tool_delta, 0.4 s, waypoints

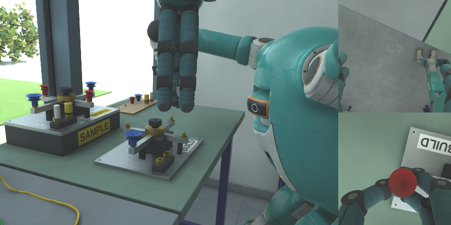R 24 218 924, 24 97 -6, -11 -3 -99, 0, tips 0 0 141, 12 13 147, -12 -5 140. L 11 62 361, 0 100 0, 4 0 100, 126, tips 0 75 145, 12 -74 147, -12 -74 147. Base. Camera 1150, 1 26 96, 100 -3 0

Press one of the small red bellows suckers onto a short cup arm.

R484450508502508500501t500521485i500472486m500491495 L500500500
